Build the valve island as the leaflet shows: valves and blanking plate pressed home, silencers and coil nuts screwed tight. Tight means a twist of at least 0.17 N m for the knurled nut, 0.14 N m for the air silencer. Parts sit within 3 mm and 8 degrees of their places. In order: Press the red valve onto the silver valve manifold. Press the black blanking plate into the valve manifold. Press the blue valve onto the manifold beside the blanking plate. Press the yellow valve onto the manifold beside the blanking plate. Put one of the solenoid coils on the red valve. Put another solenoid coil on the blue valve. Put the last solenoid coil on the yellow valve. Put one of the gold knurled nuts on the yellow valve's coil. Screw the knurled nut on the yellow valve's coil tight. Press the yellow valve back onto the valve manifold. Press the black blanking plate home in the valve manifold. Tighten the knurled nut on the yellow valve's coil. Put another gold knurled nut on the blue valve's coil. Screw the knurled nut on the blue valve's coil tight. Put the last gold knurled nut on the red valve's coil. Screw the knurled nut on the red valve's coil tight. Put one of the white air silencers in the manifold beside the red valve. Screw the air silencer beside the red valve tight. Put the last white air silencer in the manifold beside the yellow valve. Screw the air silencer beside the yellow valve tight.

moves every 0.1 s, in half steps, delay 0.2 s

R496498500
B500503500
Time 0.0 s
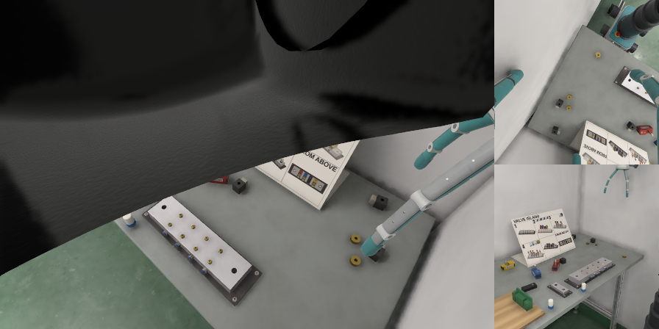C548 R556573289499600500426499567175t500404700i583548700m417548700e471505253

B501509500
B502519500
B504530500
B505539500
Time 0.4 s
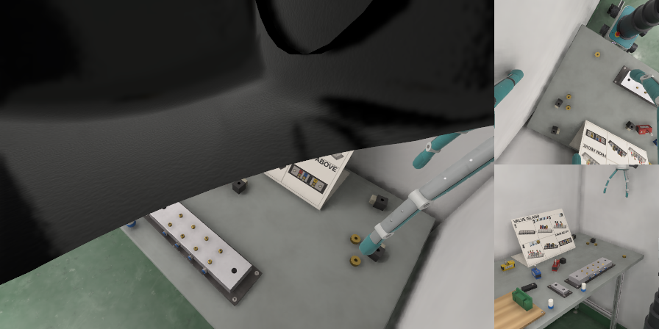C548 R555573291499600501426499567175t500404700i583548700m417548700e469505256

B506547500
B506554500
B507559500
B507563500
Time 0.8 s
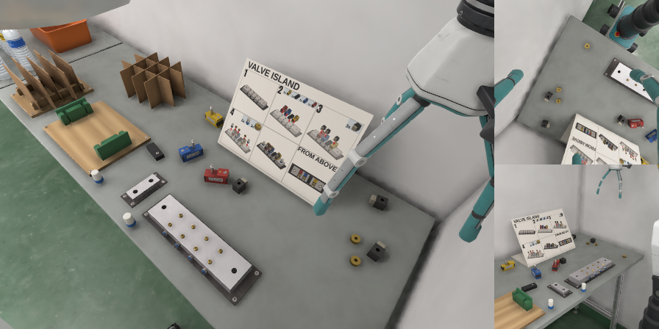C548 R541573307499600500426499567175t500404700i583548700m417548700e455505271

B508567500
R500498496 B508569500
B509570500
B508569500
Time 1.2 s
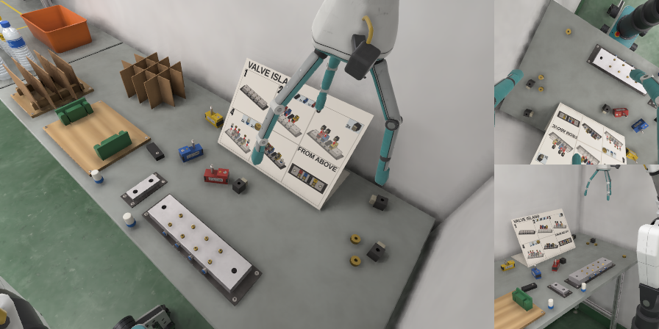C548 R522573328499600500426499567175t500404700i583548700m417548700e436505292

B508567500
B507563500
B507558500
B506552500
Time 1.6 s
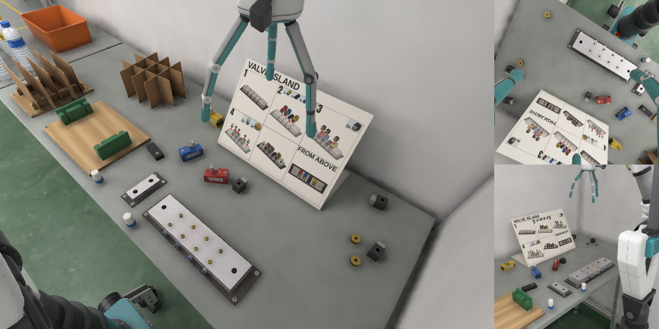C548 R502573350500600500426500567175t500404700i583548700m417548700e418505313

B506545500
B505537500
B503528500
B502518500
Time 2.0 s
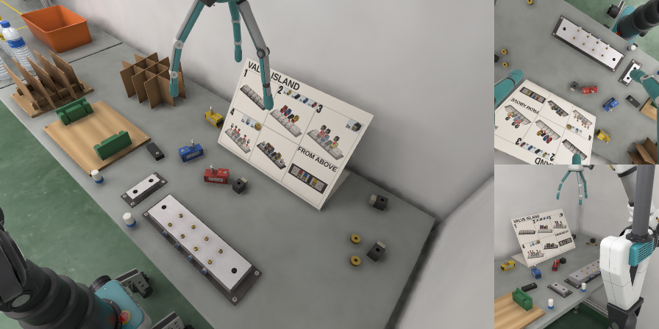C548 R489573365500600500426500567175t500404700i583548700m417548700e406505328

B501509500
hold
hold
hold
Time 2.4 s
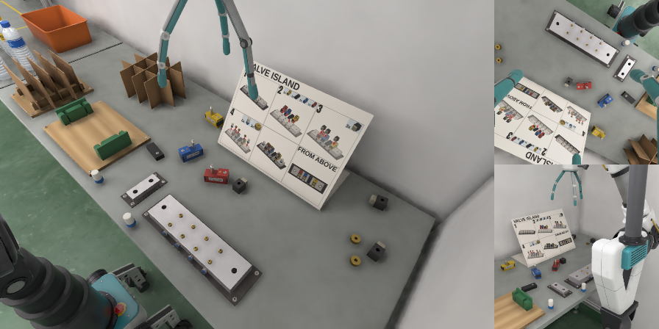C548 R486573368500600500426500567175t500404700i583548700m417548700e402505332

hold
hold
R502512502502504498500
R512530499504508498500
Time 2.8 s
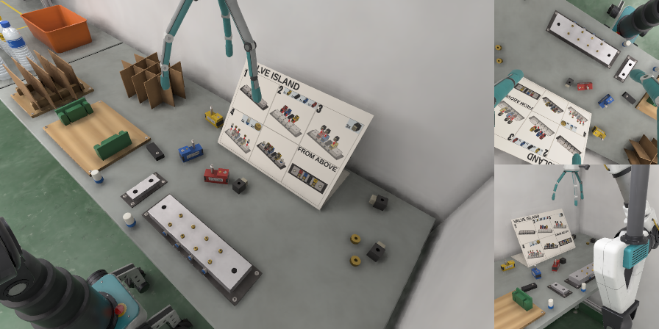C548 R487573367499600500426499567175t500404700i583548700m417548700e402505332

R524556498506514497500
R532574497506518497500
R536586495508520495500e526508516
R538588495508520495500
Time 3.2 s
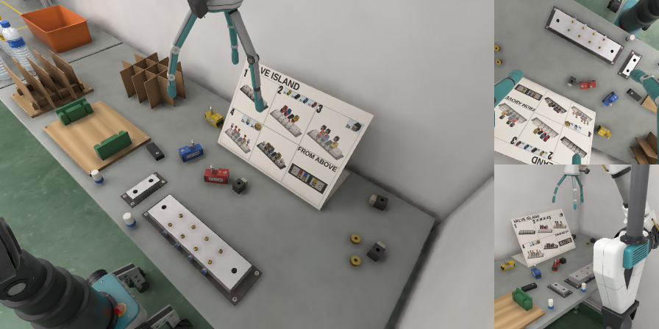C548 R491581368500600503431498572175t500404700i583548700m417548700e404506334

R536588495509520493500
R536588495507522493500
R536588497507522493500e534510517
R536588497508522495500
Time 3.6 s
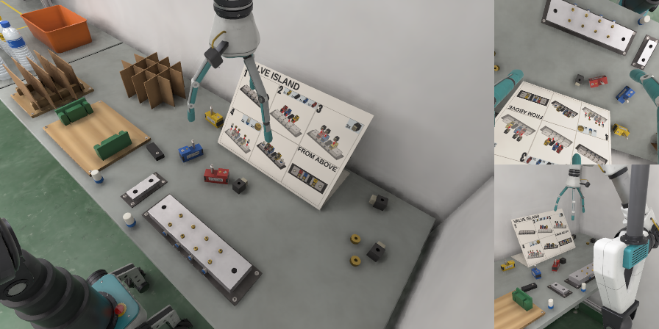C548 R498598367504600508440496580175t500404700i583548700m417548700e408508337

R538590497510520495500
R540590494510520495500
R538592497509522493500
R538592497507522493500e557518513
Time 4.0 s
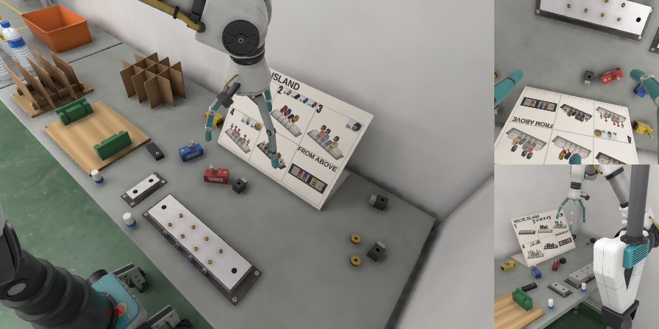C548 R506614367507599512451493587175t500404700i583548700m417548700e416510339

R538590497507522493500
R538586497508520495500
R532572497508518495500
R522554498506514495500
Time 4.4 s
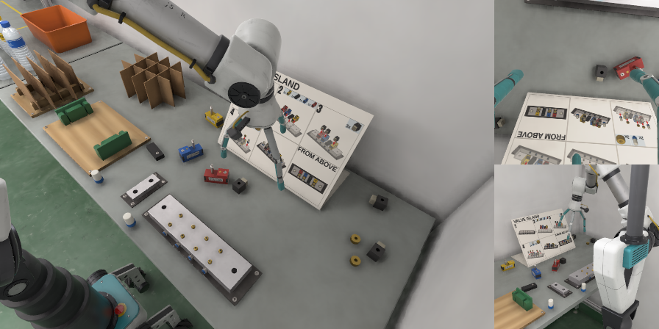C548 R514631366512598515463490592175t500404700i583548700m417548700e426513341

R510530499
R502512498
hold
hold
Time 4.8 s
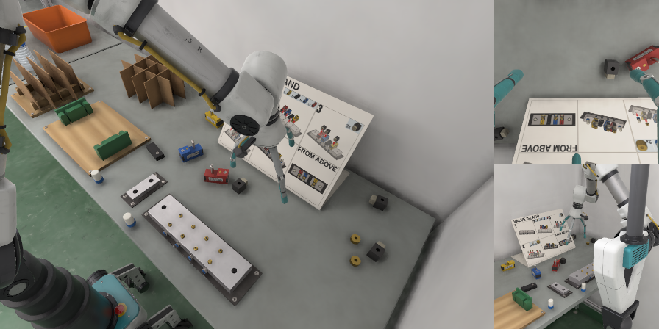C548 R517638366514598517468488594175t500404700i583548700m417548700e431515342

R496496500
hold
hold
R496494500
R494494501
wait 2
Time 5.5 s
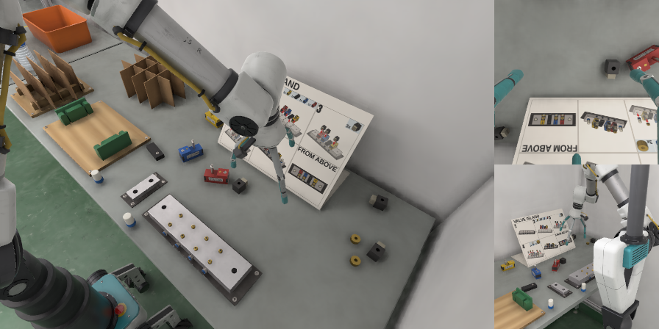C548 R517638366515597517468488594175t500404700i583548700m417548700e430515342

hold
R485500507498506502500t500502500i498499500m502499500
R467506517496512504500t500508500i493496500m507496500
R445514531495520507500t500512500i490494500m510494500
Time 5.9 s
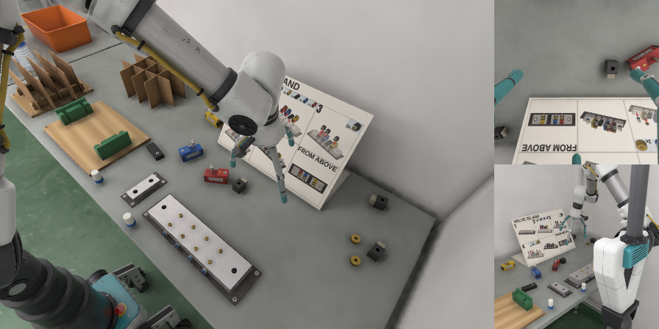C548 R516638366514598517469488594175t500404700i583548700m417548700e430515342

R427520541493526509500t500511500i490495500m510495500
R429520539495524509500t500511500i490495500m510495500
R452512524497516506500t500511500i491495500m509495500
Rt500511500i491494500m509494500
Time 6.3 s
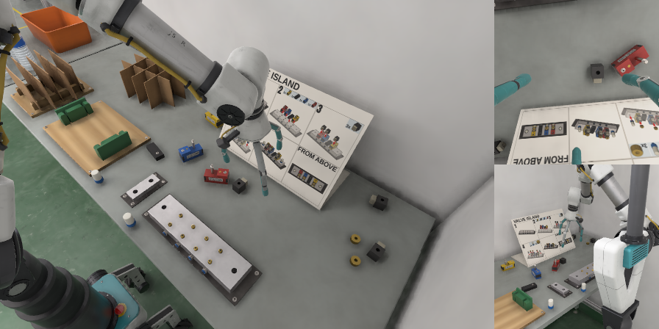C548 R506641372512599511483491598148t500420700i569540700m431540700e420519351

Rt500511500i491494500m509494500
Rt500511500i490494500m509494500
Rt500511500i490495500m510495500
Rt500502500i497498500m503498500
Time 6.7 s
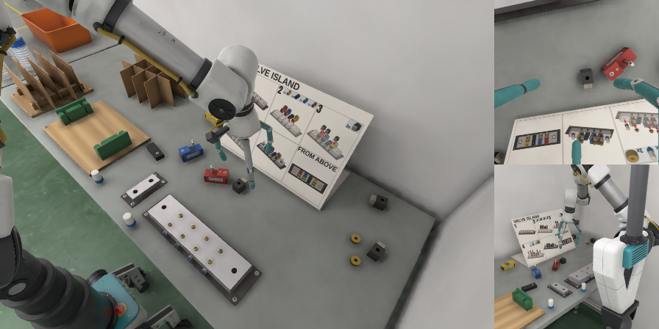C548 R503642374511599510486491599118t500435700i557533700m443533700e418520352

Rt500513499i483490499m517490499
Rt500504500i497498500m503498500
Rt500511499i488493499m512493499
Rt500496500i505503500m495503500
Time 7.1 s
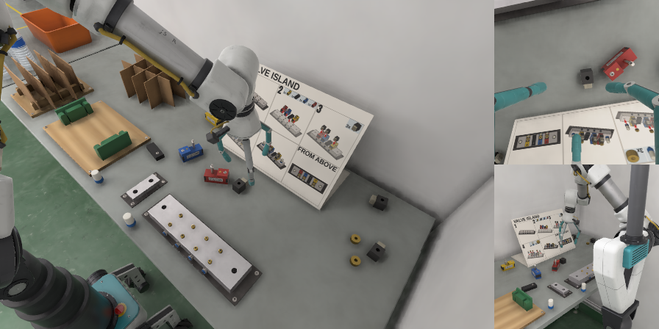C548 R503642374510599510486491599089t500447699i543525699m456525699e419520352

hold
Ri507504500
hold
R498486496
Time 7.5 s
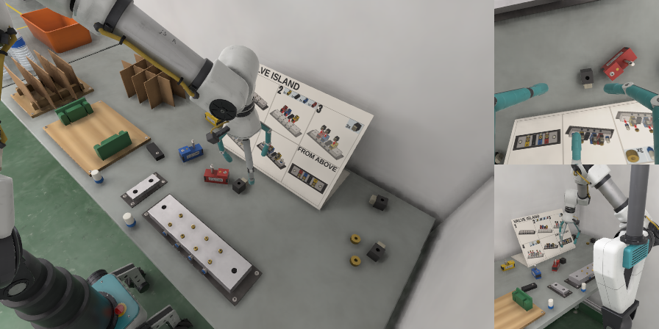C548 R503642374510599510486491599099t500444699i548528699m452528699e419520352

R499470490498498502500e503492490
R502442482496498502500
R504420474496498504500e494478476
R503406468494496505500
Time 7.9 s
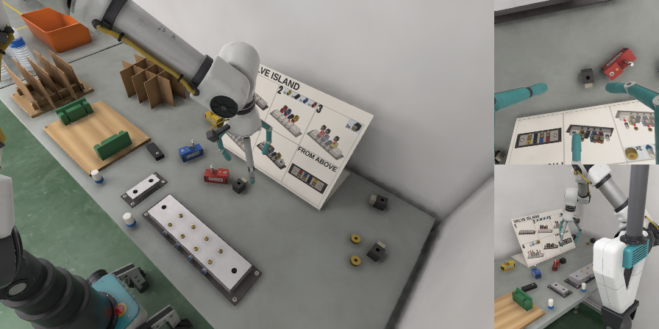C548 R504638372509599510485492599100t500443699i549528699m452528699e418519351

R503404464494496505500
R503406462494496505500
R505406461494496505500e501478472
R505404463494496505500
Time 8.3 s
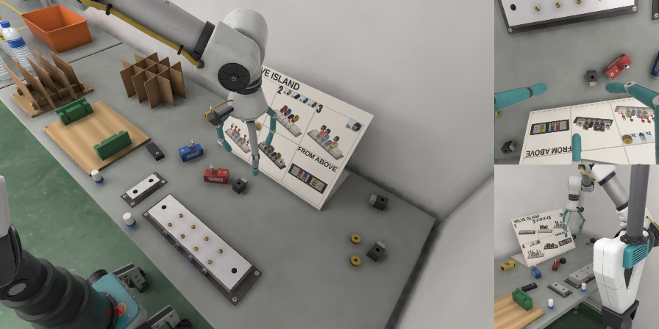C548 R505622366507600507483494598100t500443699i549528699m451528699e414515347

R505406461494496505500
R505406463494496505500
R503406464495496507500
R503402464495496507500e515482470
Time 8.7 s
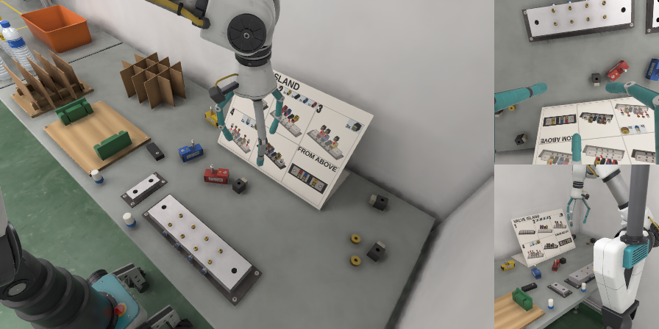C548 R506605359504600504481497598100t500443699i549528699m451528699e414511342

R505404463494496505500
R505414467494496505500
R502432476
R501456486498498502500
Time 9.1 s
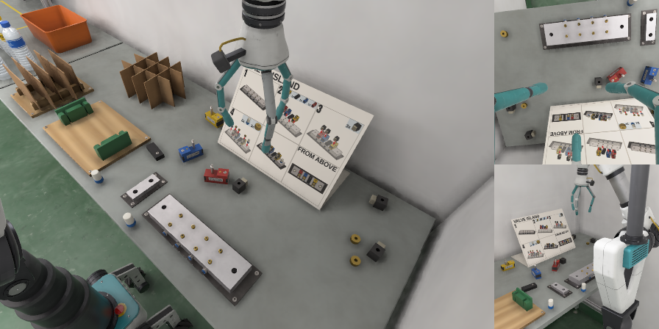C548 R507589352501600501478499598100t500443699i549528699m451528699e415508337

hold
hold
hold
hold
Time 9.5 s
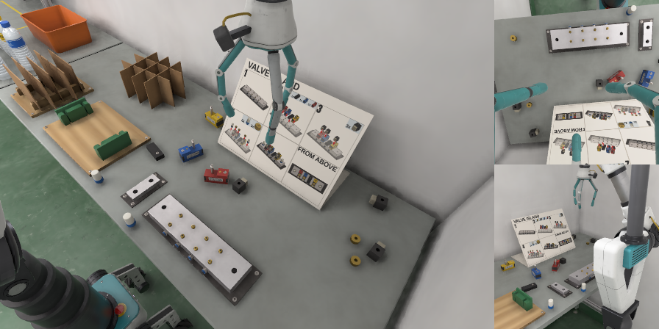C548 R507584350500600500477500597100t500443699i549528699m451528699e416507336

hold
R506506481492502501500e520502500
R516516458484506503500
R530528429474510504500
R538532406466514505500
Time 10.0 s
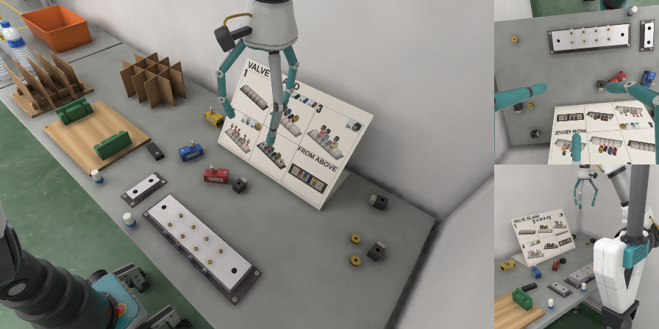C548 R508585347499600496479503598100t500443699i549528699m451528699e418508336

R539526396460516506500e565530526
R535516396456516506500
R529508399456516506500
R523504403454514506500e561540527
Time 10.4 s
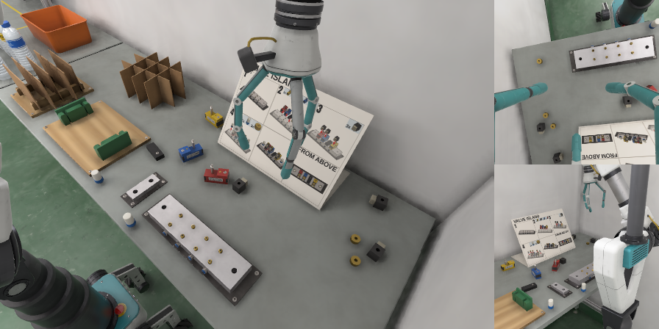C548 R515590329494597475487524596100t500443699i549528699m451528699e428512340

R516500410454514506500
R513496417454514506500
R507488425454514506500
R502480434454512506500
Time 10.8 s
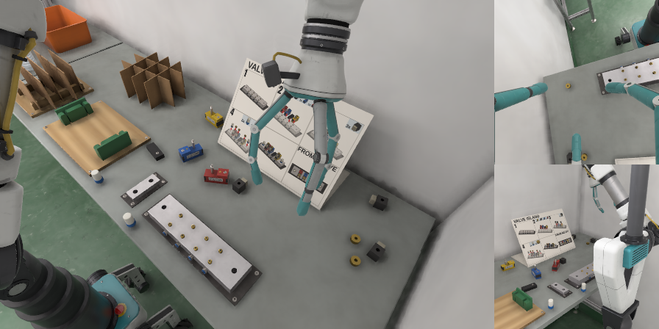C548 R519590310486586451494549587100t500443699i549528699m451528699e437519345

R497472444454512506500
R492468453454512506500e535548529
R491462463454512504500
R489460471454510504500
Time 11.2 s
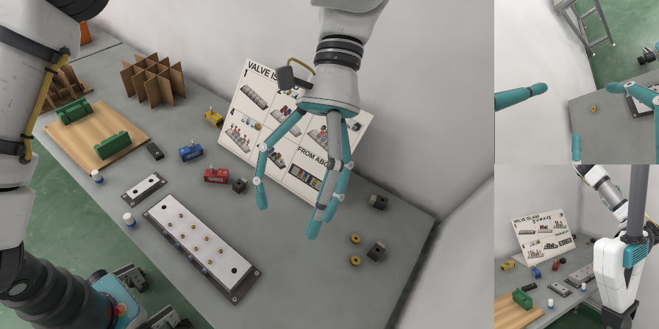C548 R519585298478569431498570571100t500443699i549528699m451528699e442527351

R490458481454510504500
R491458491454510504500
R492460505454510504500e531560529
R491460515452510502500
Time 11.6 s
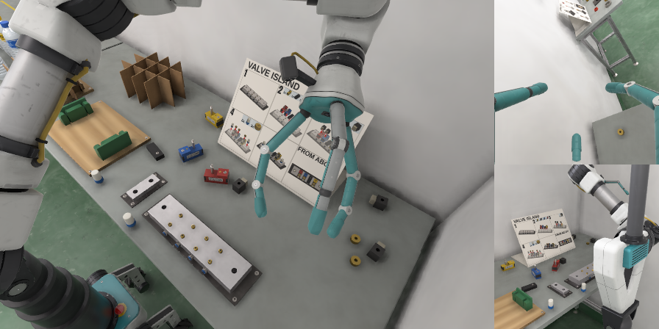C548 R517576293472547417499587549100t500443699i549528699m451528699e446536356

R484460526452510502500
R479462534454510502500
R474468549454508500500
R473474561454506500500e503570532
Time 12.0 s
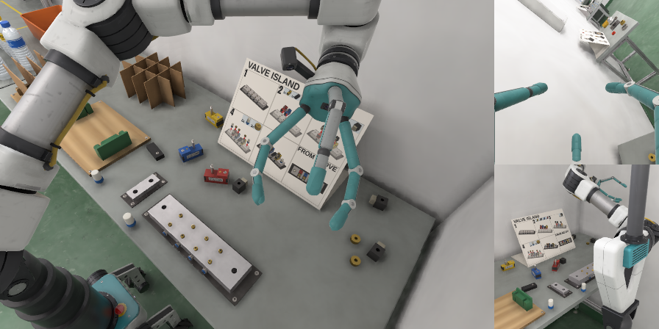C548 R515568296466522409500597523100t500443699i549528699m451528699e448547362

R470480571452506500500
R472480571454506498500
R478472544457512496500
R483460514461518491500e535576507
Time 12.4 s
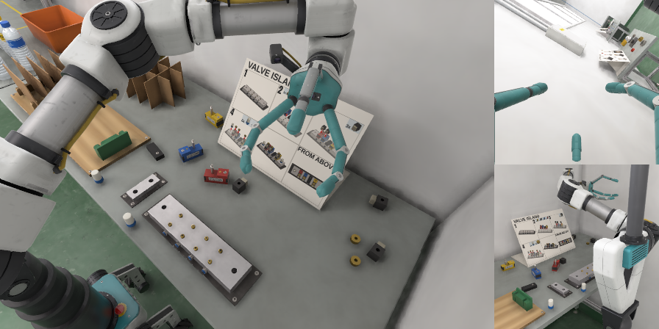C548 R511562308463495407500600495100t500443699i549528699m451528699e447559369

R480444480465526487500e544570498
R474432460466528483500e547562492
R470420453468530481500e551542481
R466424453468530481500e556544477
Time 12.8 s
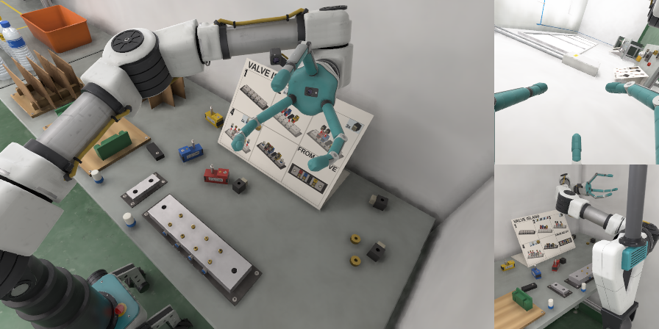C548 R507552309450478416505596472100t500443699i549528699m451528699e452570369

R469432471468528483500e558556475
R469438487466528483500e556562473
R459440496466526483500e552566473
R454450504464528483500e552570471
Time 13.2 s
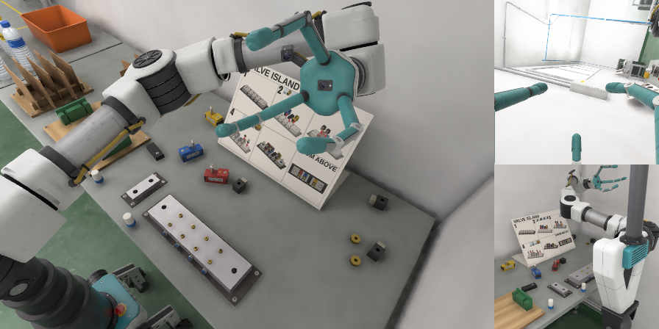C548 R501540303433470432509588453100t500443699i549528699m451528699e461578366

R459460516465526485500e551576465
R464468523465526485500e554578457
R463474529465524485500e554580451
R463482537463526485500e553578445
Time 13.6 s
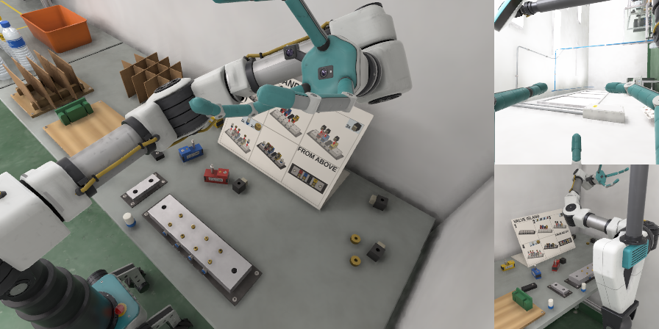C548 R493532307420465451508575434100t500443699i549528699m451528699e469590361

R468486545463524485500e553574441
R468490545462524483500e551564437
R468498547463524485500e546562436
R470508551461524485500e542560434
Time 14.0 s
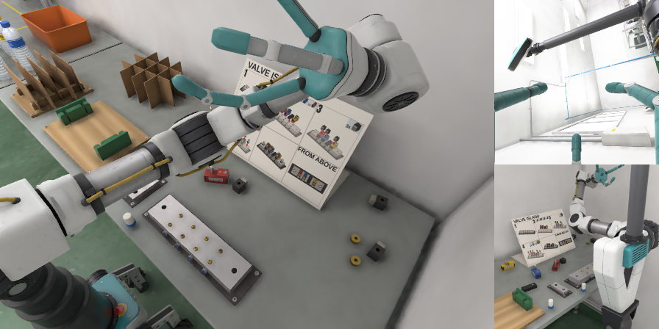C548 R487529315411465471504558418100t500443699i549528699m451528699e477604351

R475520554461522485500e540564428
R481528556461522485500e541562420
R487536555461520485500e540558412
R490538549463520487500e536550412
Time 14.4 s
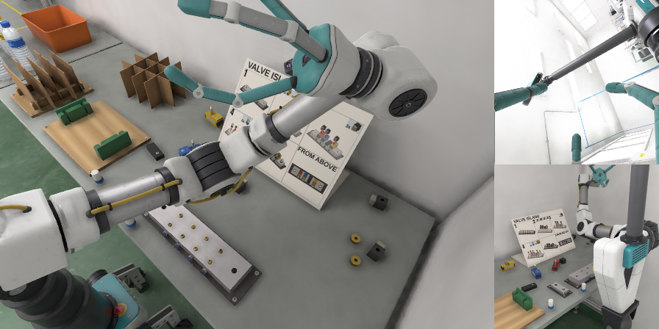C548 R483533326405469492496536407100t500443699i549528699m451528699e484614340

R493528533473514492500
R493512517
hold
hold
